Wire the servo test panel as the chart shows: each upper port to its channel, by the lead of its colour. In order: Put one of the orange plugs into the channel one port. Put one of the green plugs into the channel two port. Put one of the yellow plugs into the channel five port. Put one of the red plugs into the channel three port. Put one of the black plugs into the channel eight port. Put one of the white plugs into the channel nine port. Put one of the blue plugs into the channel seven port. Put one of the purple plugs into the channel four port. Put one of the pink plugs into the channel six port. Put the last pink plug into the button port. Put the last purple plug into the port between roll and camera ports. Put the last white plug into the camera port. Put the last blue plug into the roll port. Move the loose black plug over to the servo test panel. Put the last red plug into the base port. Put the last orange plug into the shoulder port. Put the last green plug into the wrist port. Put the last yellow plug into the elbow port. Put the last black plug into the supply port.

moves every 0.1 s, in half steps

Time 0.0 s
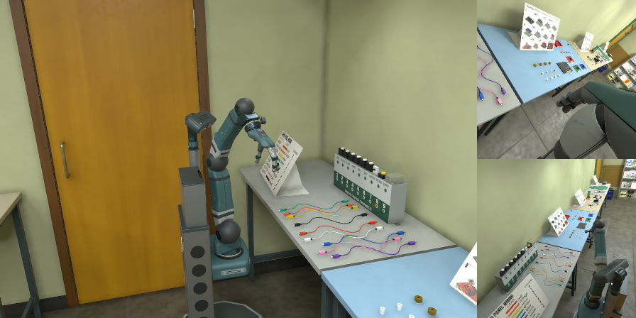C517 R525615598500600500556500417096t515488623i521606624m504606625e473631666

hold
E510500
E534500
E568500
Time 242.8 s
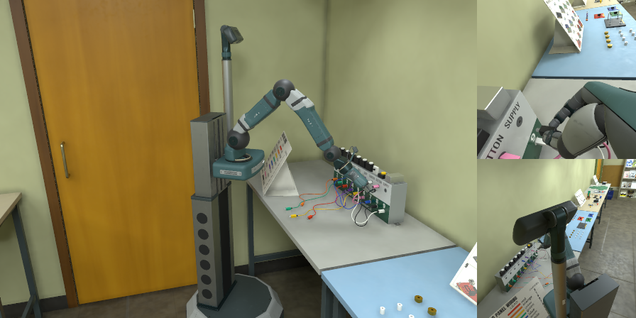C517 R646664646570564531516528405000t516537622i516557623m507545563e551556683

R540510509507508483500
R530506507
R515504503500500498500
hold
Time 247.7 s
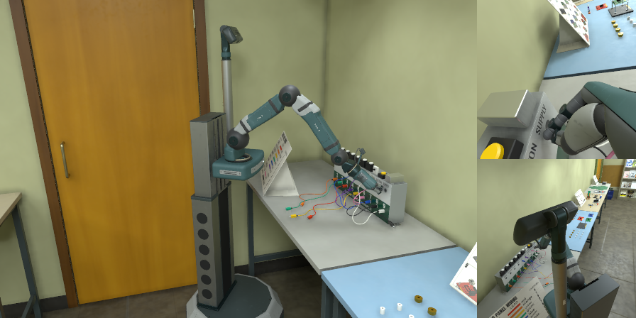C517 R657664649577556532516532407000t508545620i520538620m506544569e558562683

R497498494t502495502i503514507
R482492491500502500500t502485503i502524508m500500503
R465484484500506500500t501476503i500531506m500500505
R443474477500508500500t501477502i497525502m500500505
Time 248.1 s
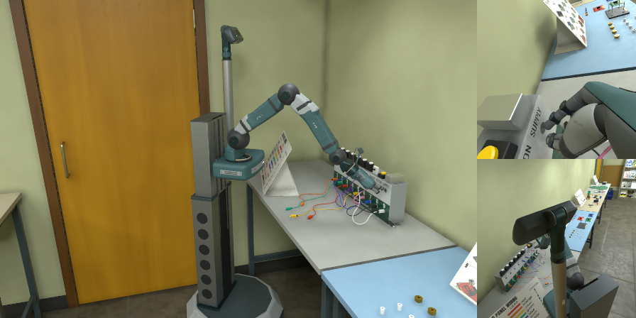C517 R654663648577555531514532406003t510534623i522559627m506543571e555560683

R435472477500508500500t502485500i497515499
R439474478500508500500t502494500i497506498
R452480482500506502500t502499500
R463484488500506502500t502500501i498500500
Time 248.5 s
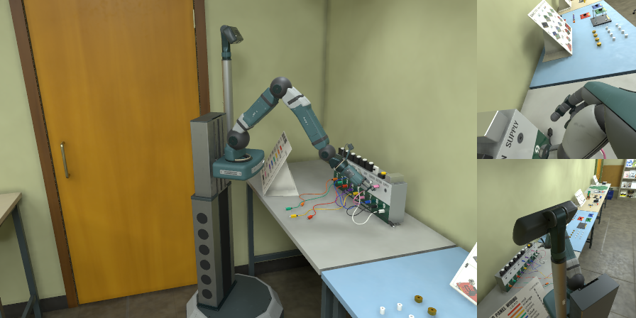C517 R641657643579556526509532406024t512519623i518573626m506543574e547552683

R479490494t502501501i498500500
hold
R500502500500500500500
hold
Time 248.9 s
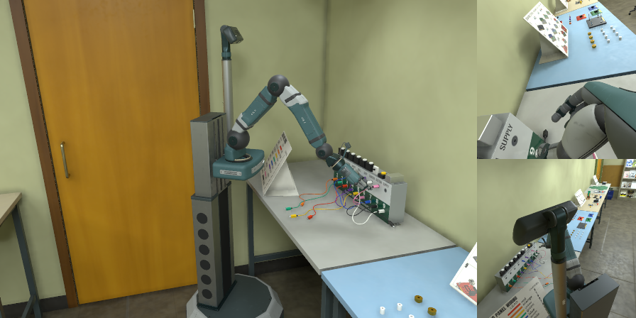C517 R638656642579556525507532405023t514520624i516573626m506543574e545551683

R500500500t501500500
R486496498500502500500i499499499
R463492496500504500500t501501500
R451490498495498507500
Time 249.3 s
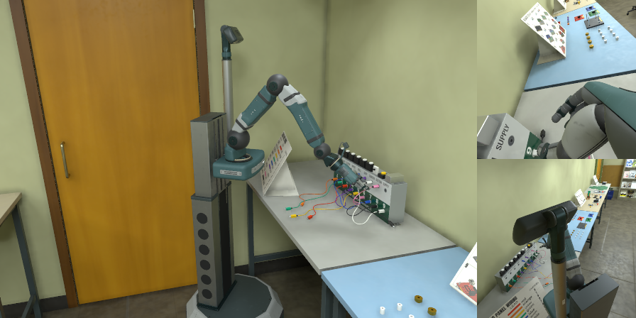C517 R634655642580556524506532405023t514520624i516572625m506543574e542549684

R454494504487486521500
R461500509484474533500
R463502509481466540500
R467504510481460542500
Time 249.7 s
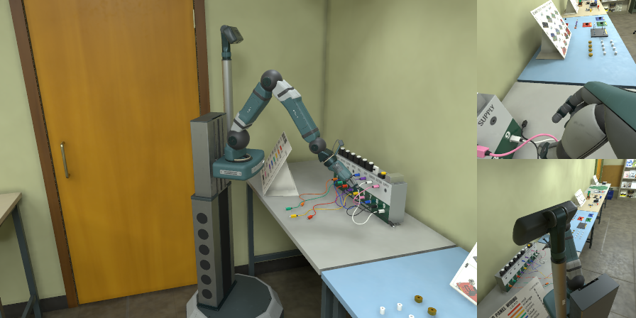C517 R624655643561574528516523404022t515521624i515572625m506543574e536545686

R471506509481456544500
R477508510483452542500
R479508510487452539500
R479510510489450539500
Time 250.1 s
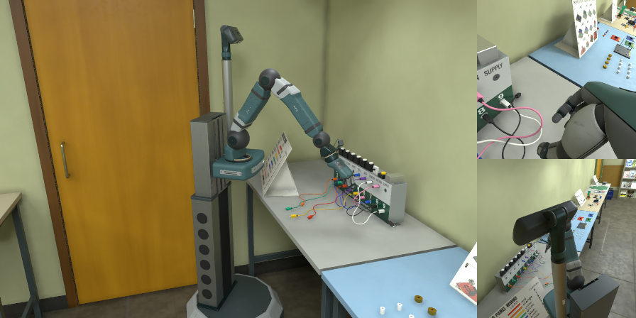C517 R617658646524592532543520412022t515521624i515572625m506543574e535544686

R481512509490448538500
R486514511492446536500
R486516511496446533500
R486514511497446531500
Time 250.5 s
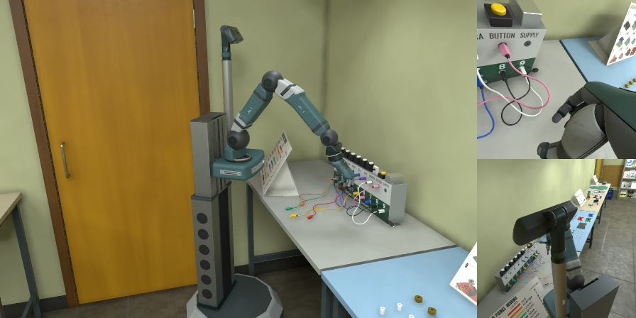C517 R612661648486595528568530433022t515521624i515572625m506543574e539546684

R484514511499444531500
R484516511501442528500
R486518511503442528500
R486518511505442528500
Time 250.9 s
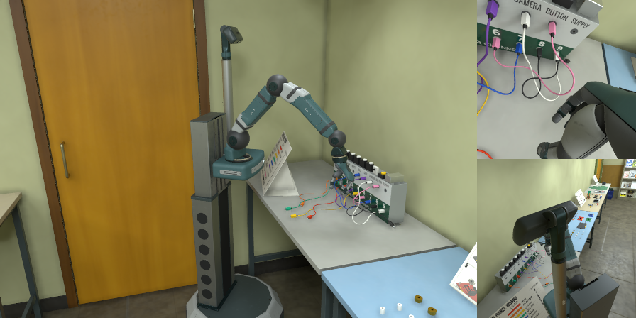C517 R607664649456588516582547466022t515521624i515572625m506543574e544551682

R486516511508442525500
R484516511510442523500
R482518511512442522500
R481518509514442522500
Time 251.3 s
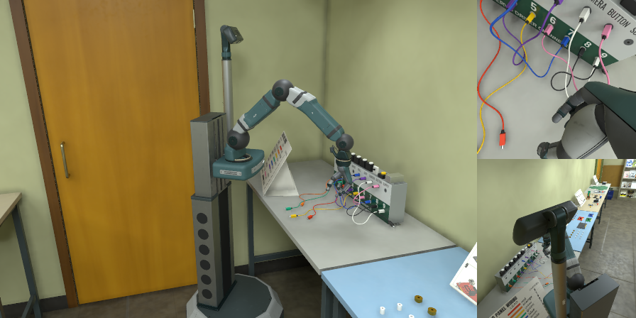C517 R603668651437578497578563507022t515521624i515572625m506543574e550556681

R483518509516442520500
R483518509517442517500
R482520511522442519500
R479520510524444518500
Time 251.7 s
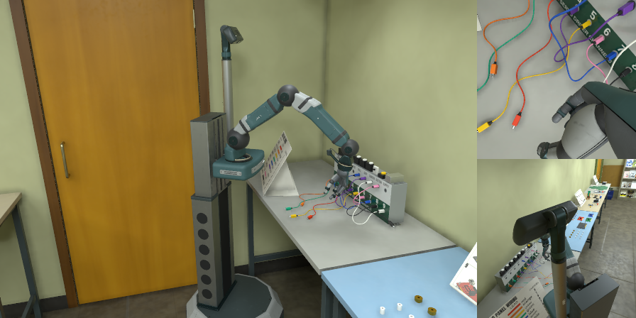C517 R599671653433570478556569547022t515521624i515572625m506543574e556562679

R481520509525444516500
R479520510527444514500
R479520510529446513500
R477520508533448514500
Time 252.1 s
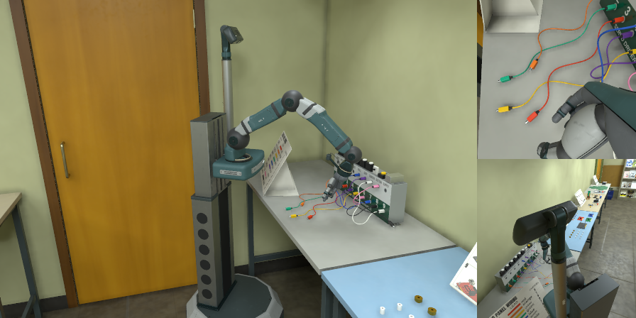C517 R594676654438569464522560577022t515521624i515572625m506543574e561568679

R479522508535448512500
R479524508537450512500
R477526508539452511500
R477530506542454509500
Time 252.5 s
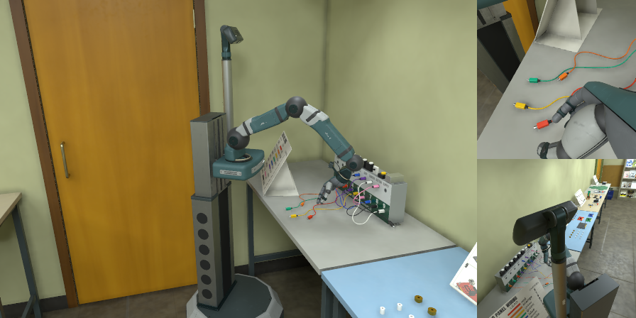C517 R590681655446575462485536592022t515521624i515572625m506543574e565575677

R479534506544456508500
R483534505542462507500
R484536503538468506500
R488534502525480504500
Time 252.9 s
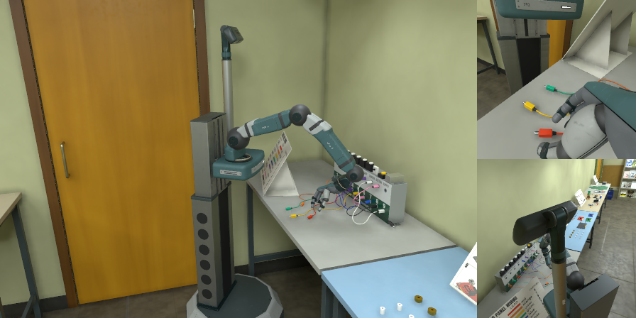C517 R586689657452583472456505590022t515521624i515572625m506543574e568584675

R494532503513490502500
R498522502
hold
hold
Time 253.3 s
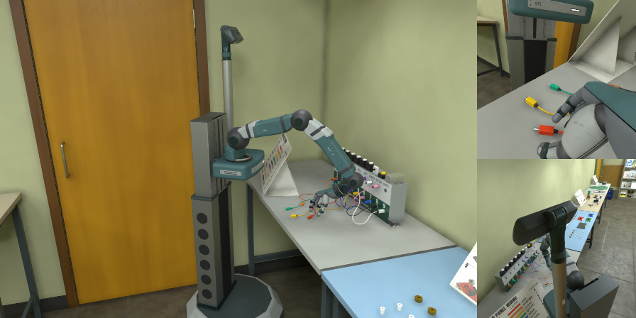C517 R585694657452584474452500588022t515521624i515572625m506543574e570589674

hold
R500500500
R498502502t501504500i500496500
R489508508
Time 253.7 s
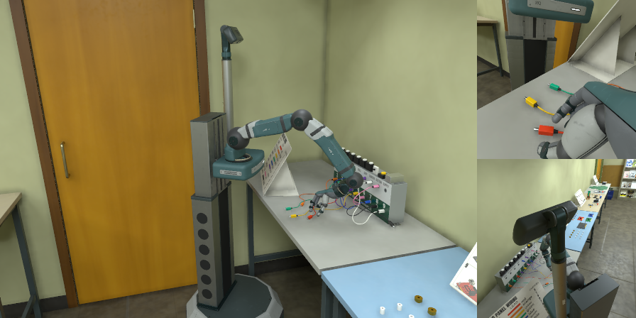C517 R585694658453584474452500588019t515523624i515571625m506543574e570589674

R484516513t500504500
R486522513t500504500i500496500
R489524508500500500500
R494520503t500503500i500496500
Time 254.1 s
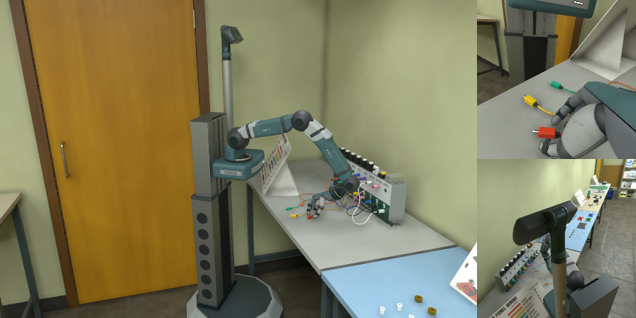C517 R582699660452584473452500588013t515527624i516567625m506543574e570589675

R498514500t500504500i500496500
R498508500t500501500i500499500
Rt500510498i501491498m500500499
Rt502525491i504476491m500500497
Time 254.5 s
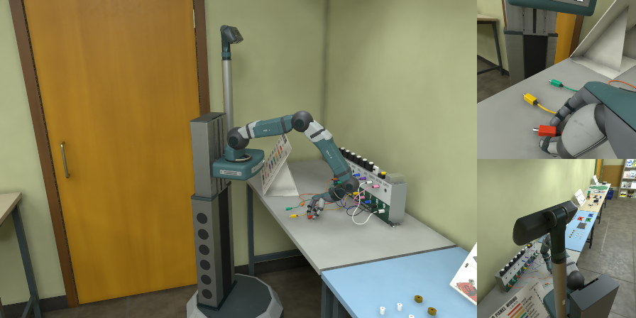C517 R582700660453584473452500588005t516532624i516561624m506543574e571590675

Rt503537483i506465482
Rt503530486i505472485m500500497
R500500500t502522491i503478490m500500497
Rt501515495i502485494m500500497
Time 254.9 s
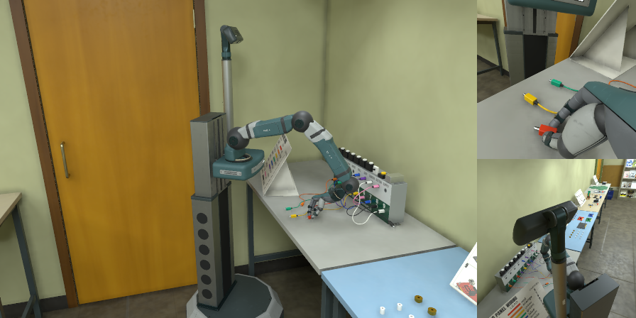C517 R581700660453584473452500587000t516536623i516557624m507543570e571591675

Rt501512496i502488496m500500497
Rm500500497
Rm500500497
R500498500t501514495i503486494m500500497
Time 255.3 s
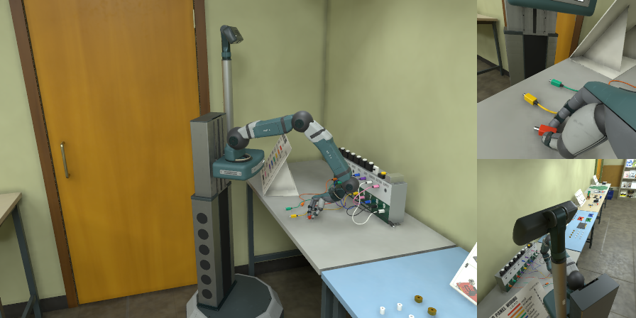C517 R581700660453584473452500587000t516536623i516557624m507544566e571591675

R500492502t500513496i502488495m500500497
R503482506500498500500t501515495i503485494
R505472515496498499500i502486495m500501498
R509464529487502496500
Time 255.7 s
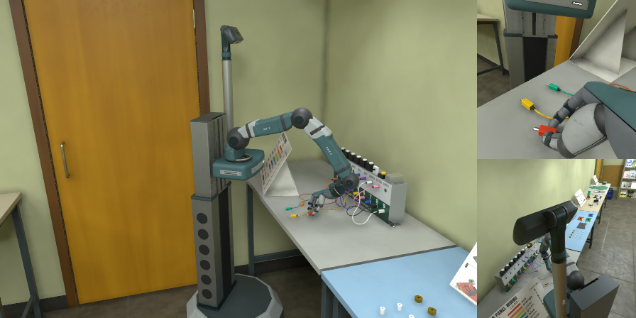C517 R582696662453584471451503587000t516536623i517557624m507544563e570587676

R514464546470510493500
R518466558457522487500
R521472559452530482500t501517494i502483493m500501500
R520478557453536478500t502520492i503480491
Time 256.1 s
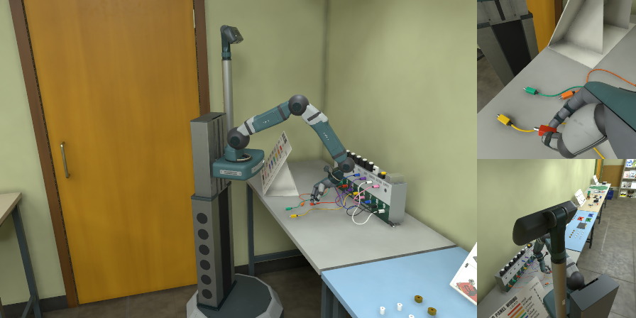C517 R587689675455576453469536588000t516536623i516557624m507545563e568574688

R517482550459540475500t502524490i504476489
R516482544463544474500t503528487i506473486
R517484540469548475500t504531484i506470483
R517486538473550474500t504534482i506467481
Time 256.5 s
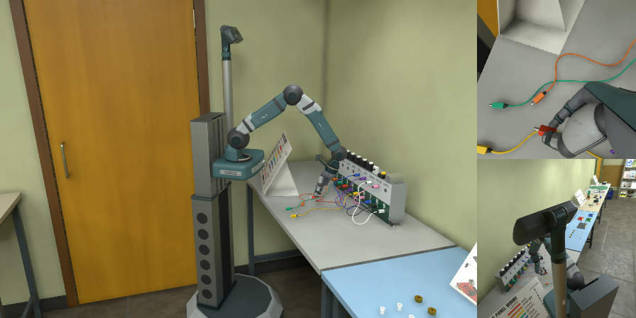C517 R591685686452571448507562578000t516537623i516557624m507545563e563563697

R516486536477552472500
R514484534481554473500
R514484534483554475500i507467480
R514486532487556474500
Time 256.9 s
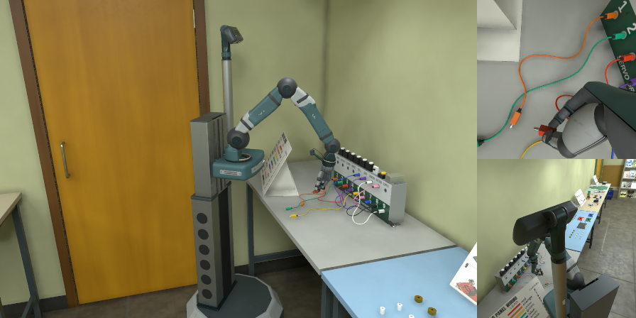C517 R594682694447574459549566557000t516537623i516557624m507545563e556556702

R514486532492558475500
R514486532494558477500
R514486532498558476500
R514486532500560478500
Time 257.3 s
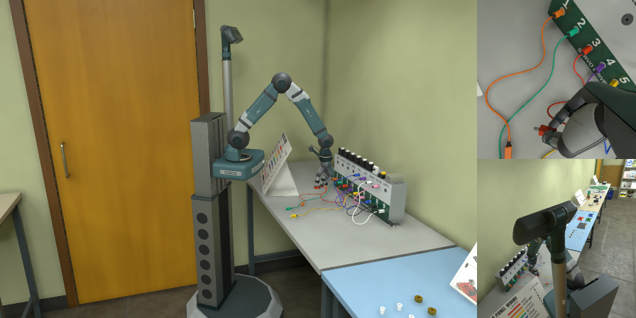C517 R597679702448583480579556526000t516537623i516557624m507545563e550550705

R512484532504560479500
R512486534507560481500
R512486534509560482500
R512486534511560484500
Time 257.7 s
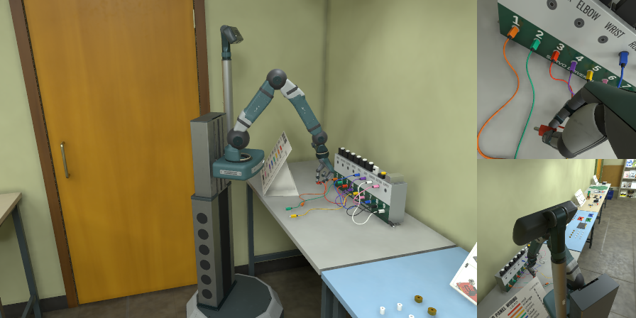C517 R600676711457590507589544489000t516537623i516557624m507545563e545546708

R510486535513560483500
R511486537516558485500
R511486539518558487500
R511486539520560488500
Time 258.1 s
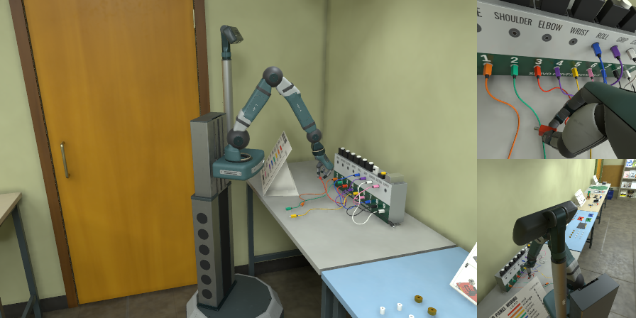C517 R604673720476591534581538456000t516537623i516557624m507545563e540543710

R511488541523560492500
R512486543525558494500
R514486546526558495500
R515486550528558497500t503530485i506470483
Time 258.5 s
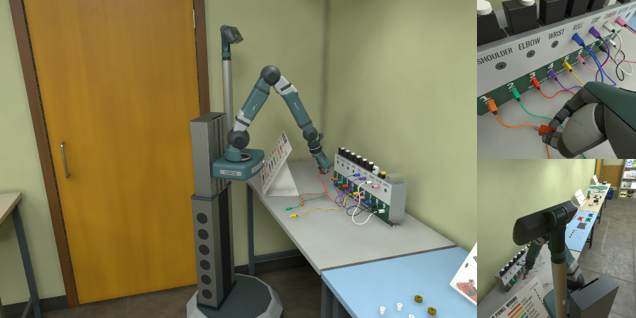C517 R607670730501583556557546432000t516537623i516557624m507545563e538542713

R518486554528556497500t503525489i505475487m500500499
R522486557528556499500t503528486i506471484
R531486560531556501500t502522491i504477489
R539488560529552503500t501515494i503483493
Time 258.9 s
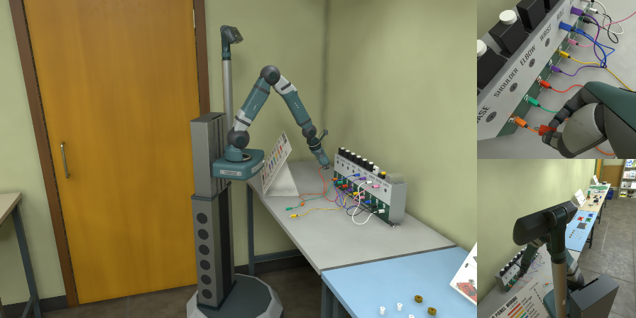C517 R614666743528569567526561426000t516537623i517557624m507545562e538542718

R542492552523542504500t502519492i504480490
R541496537517530503500t503524490i504476488
R534500522508516501500t503527488i505473486
R526500512t503531485i506470484
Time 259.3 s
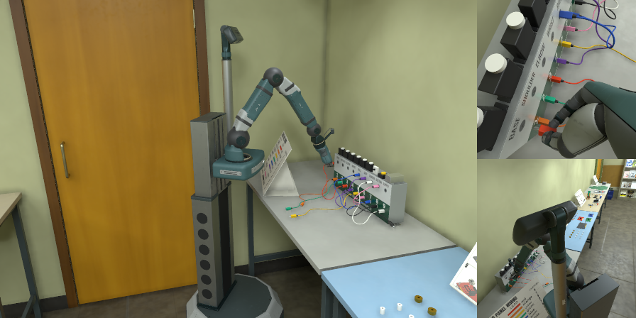C517 R623666750539563567511569428000t516536623i517557624m507545562e542545721

R513500506t503530486i506472485
Rt502523490i503478489
R500500498500500500500t501515495i502485494m500500499
R500500498t501514495i502486494
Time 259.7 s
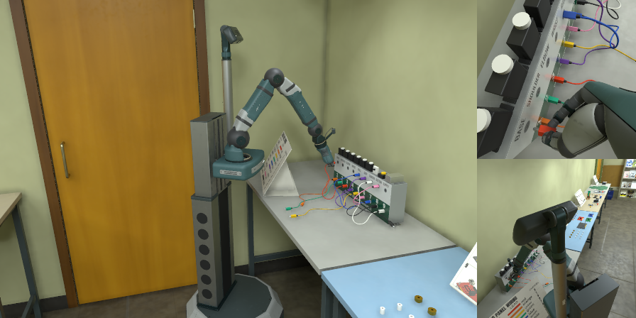C517 R624665750539563567511569428000t516536623i517557624m507545562e543546722

Rm499500500
Rm500500501
R500498500
R502494500502502498500
R506494501
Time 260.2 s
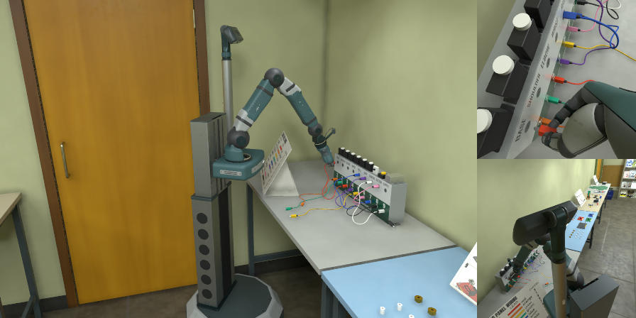C517 R625665750540562567511569429001t516536623i516557624m507545562e543546722

R509496503502502498500
R511498504
R511498504
R511498504
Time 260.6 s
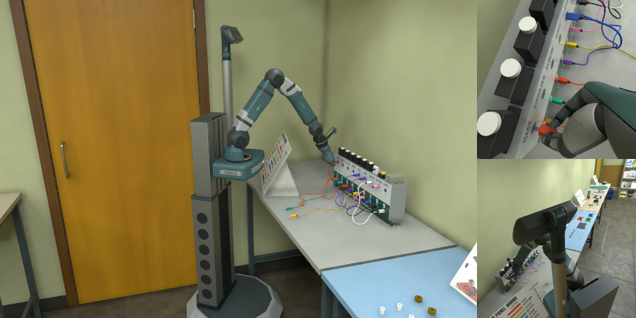C517 R627664751541562567511570429001t516536623i516557624m507545562e543546722

R509498506
R511498506t502518493i503482492
R512500508500500500500t503522491i504478490
R514498508t503526488i505475487
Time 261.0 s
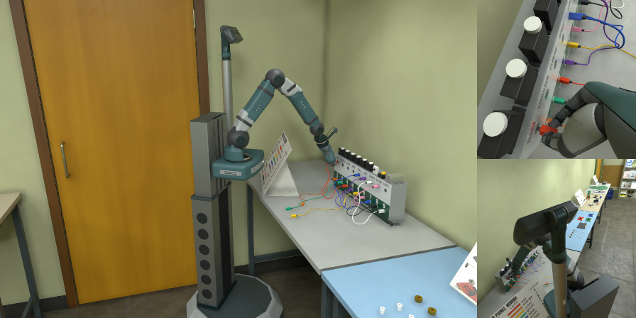C517 R628664752541562567511570429000t516536623i516557624m507545562e544547722

R514496508t504529486i506471485
R514496508t505532484i507468482
R512496510t505533483i507467480
R512496510i507466480
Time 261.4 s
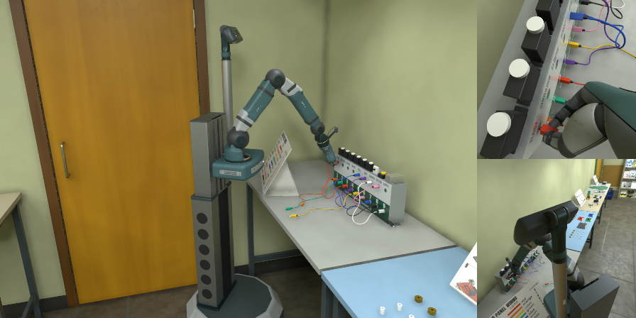C517 R628664752540562567510570429000t516538623i516558624m507545562e544547723

R514498508
R515500505
R515502503
R515502503
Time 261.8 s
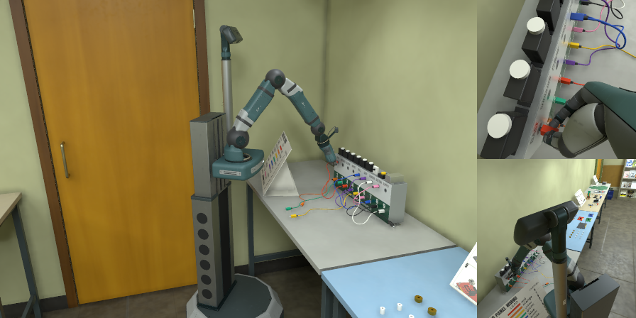C517 R629664752541562567511570429000t515537623i516557624m507545562e545547722

R513500506
hold
hold
R507500503t506528486i506470484
R506502501t502512496i502487495
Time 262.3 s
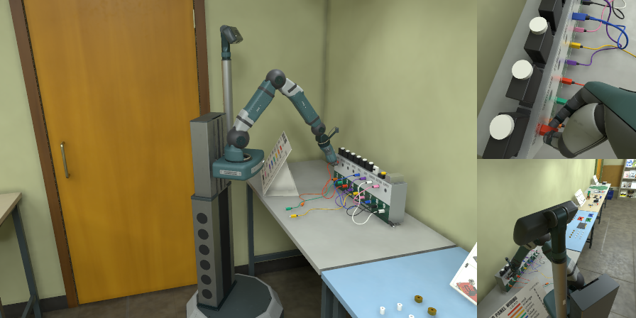C517 R629664752541562567511570429000t515537623i516557624m507545562e545547723

R506502501t500499500i500501500
Rt500498500i500503500
Rt500496500i500505500
Rt501491500i500508500m500499504
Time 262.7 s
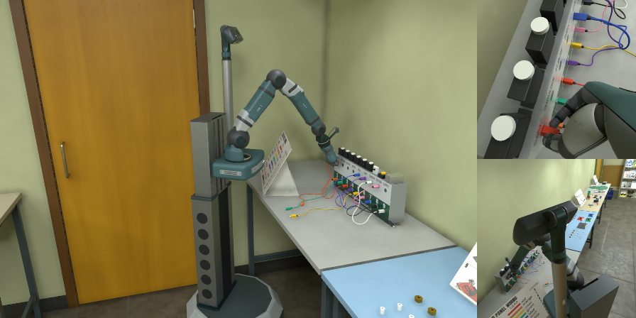C517 R630665752541562567511570429004t514534623i516560624m507545562e545548723

Rt501490501i499508501
Rt501493501i499504501m500499508
R495498495500502500500t500493501i499506501m499499507
R480490481500504500500i500505500m499499507
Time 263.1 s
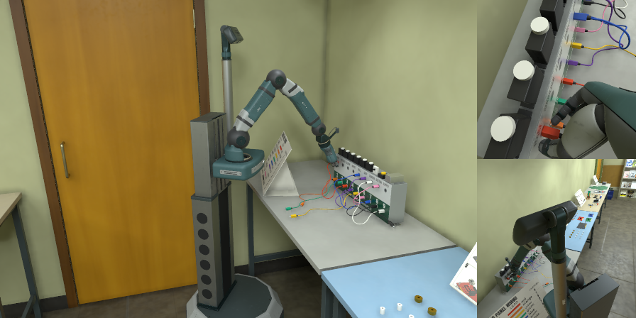C517 R630665752541562567511570429016t515525624i515568625m507544570e545547722

R466484467498500500500t500496500m500499503
R463486462489484504500i500502500m500500502
R467494461481468509500
R471502460476456512500m500501501
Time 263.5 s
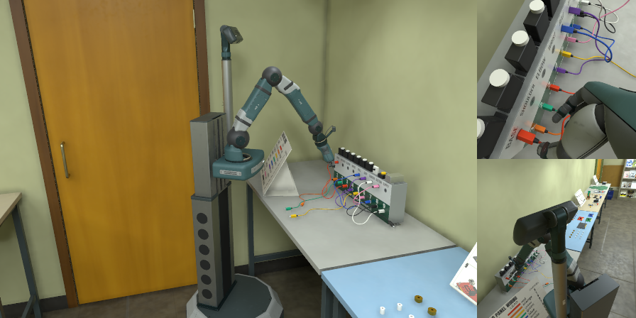C517 R622662744532568566517565426022t515521624i515573625m506543573e540543719

R473506462474446515500
R478508465476442516500
R480512469478442516500
R483514473482440515500
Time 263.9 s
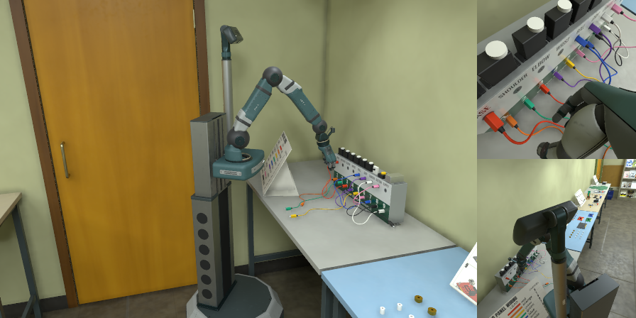C517 R615665736496581559542555428022t515521624i515573625m506544574e541544716

R485512474485440517500
R486512476487440519500
R486514478491438518500
R486514480493438517500
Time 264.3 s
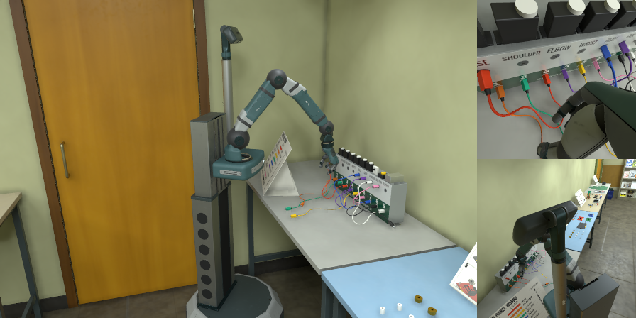C517 R611668730462583541564555447022t515521624i515573625m506544574e546547715

R487512482495440517500
R487514482497438517500
R485514482499438516500
R485512484501438518500
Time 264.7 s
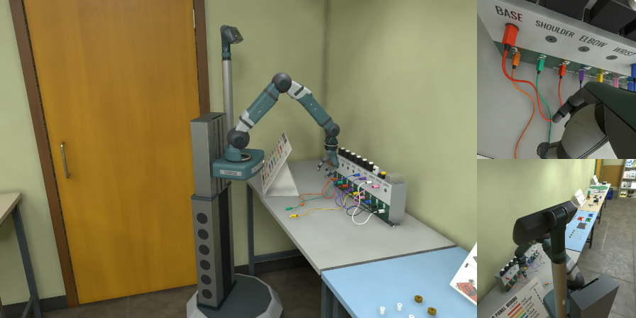C517 R607671726438577515574563479022t515521624i515573625m506544574e552551714

R485512484503440518500
R485514484505440517500
R483514485507438519500
R483512485509438519500
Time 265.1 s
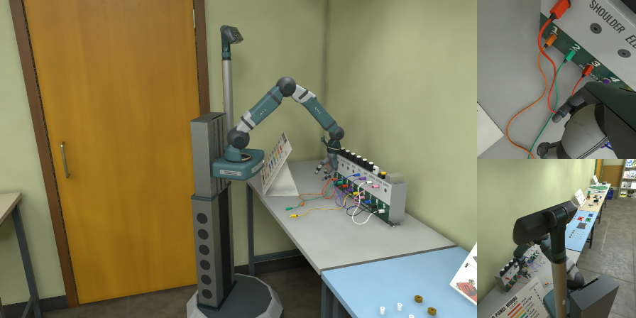C517 R603673721428568486566573516022t515521624i515573625m506544574e557556714

R483512485511440518500
R481512483513440518500
R481514483515442518500
R481512483518442519500
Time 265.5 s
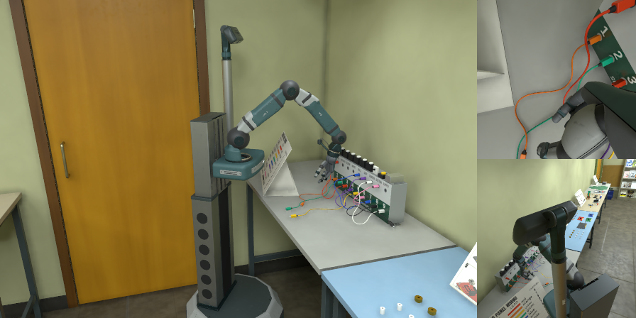C517 R599676717432561460541577548022t515521624i515573625m506544574e561561715

R478512481520442519500
R478512481522444519500
R478512479524444520500
R478510479526446520500
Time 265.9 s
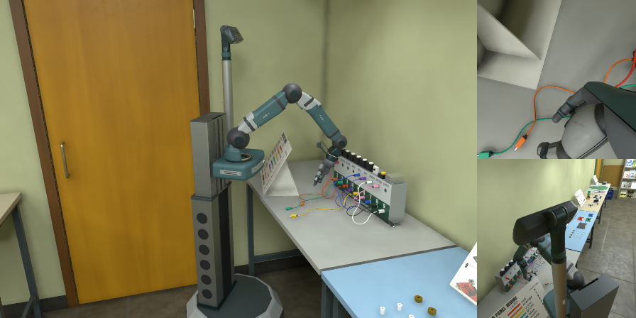C517 R595678711444560443504571571022t515521624i515573625m506544574e564564715

R478512478528446519500
R475512476530448521500
R475512476532450521500
R475514474534450520500
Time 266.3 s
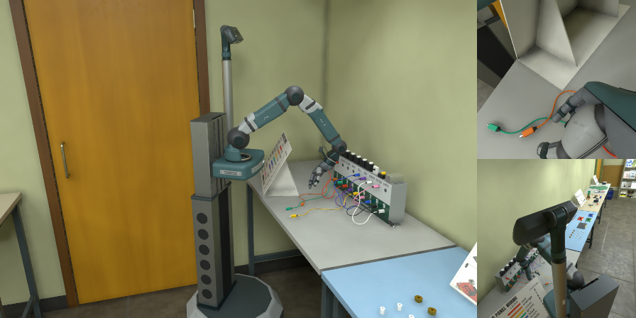C517 R590681706459567438464551578022t515521624i515573625m506544574e566567713

R472516470538452520500
R472520466540456519500
R472524466542460519500
R477530472539464515500
